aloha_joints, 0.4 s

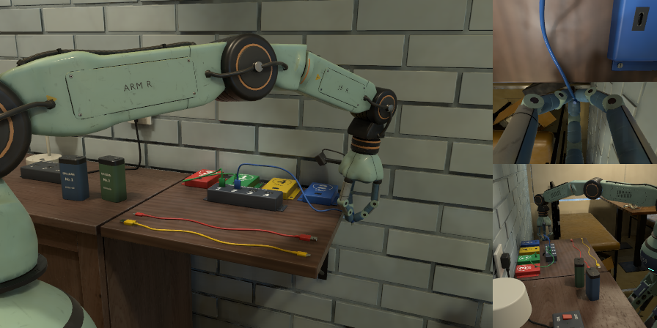R joints 41 68 33 11 74 -6, 508 -442 802, 1 8 -100, 79 -61 -4, 3, tips 0 -11 146, 9 4 145, -7 3 145. Torso joints 229. Base. Camera -418 -411 1159, 94 22 -26, 23 -97 1
[0.713, 1.188, 0.584, 0.189, 1.288, -0.101, 0.02, 0.000, -0.011, 0.146, 0.009, 0.004, 0.145, -0.007, 0.003, 0.145, 0.229, 0.000, 0.000, 0.000]

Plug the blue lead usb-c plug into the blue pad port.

[0.713, 1.188, 0.584, 0.189, 1.288, -0.101, 0.00, 0.000, -0.010, 0.147, 0.000, 0.000, 0.142, 0.002, -0.002, 0.139, 0.229, 0.000, 0.000, 0.000]
